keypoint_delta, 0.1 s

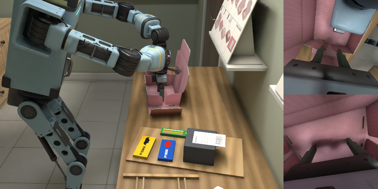R 84 756 1466, 1 100 0, 5 0 -100, 99. L 82 693 1591, -2 100 0, -100 -2 -6, 42. Base. Camera 770, -1 46 89, 100 1 0

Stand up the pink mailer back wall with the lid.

R500516500497500504498500495 L494514501517506501526494500 B500500500
